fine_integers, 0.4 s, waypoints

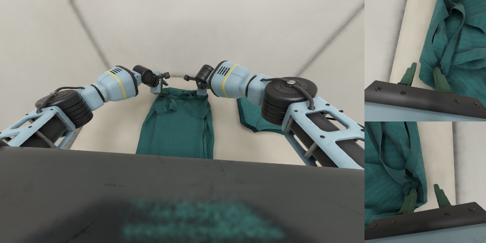R 700 -66 850, 50 0 -87, 87 0 50, 44. L 700 143 849, 47 -35 -81, -87 0 -50, 44. Base. Camera 141 5 1373, 53 4 -85, 7 -100 0
69994,-6622,84992,19283,19209,5142,4357,69989,14306,84939,-19416,21271,-9104,4392,0,0,0

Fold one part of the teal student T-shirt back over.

65617,-13796,95123,19285,19221,5122,4957,65592,21284,95103,-19413,20777,-8125,4992,4,-4,0
